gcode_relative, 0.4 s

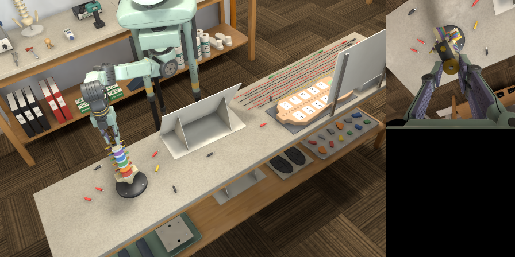R 779 -177 1086, 0 0 -100, -6 100 0, 28. Base. Camera 1701 242 2039, -70 -7 -71, 1 99 -11

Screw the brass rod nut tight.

G91 G1 X0.0 Y0.0 Z0.0 A0.1 B0.0 C0.2 S17.8
